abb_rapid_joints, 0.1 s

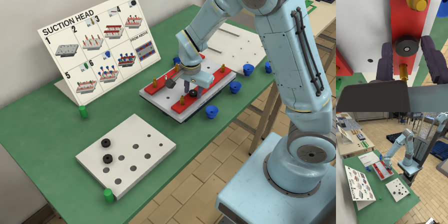R joints -20 25 -25 124 8 40 51, 465 4 105, 0 0 -100, -98 -18 0, 38. Torso joints 530. Base. Camera 31 583 769, 46 -50 -73, -74 -67 0
MoveAbsJ [-20.2,25.4,-24.7,123.6,8.4,40.2,51.5], vmax, fine, tool0;
g_MoveTo 37.7;
Set_torso [530.1];
Set_base [0.0,0.0,0.0];

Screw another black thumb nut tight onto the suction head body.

MoveAbsJ [-15.3,24.0,-17.0,124.1,2.8,39.1,31.8], vmax, fine, tool0;
Set_base [0.0,-0.1,0.0];
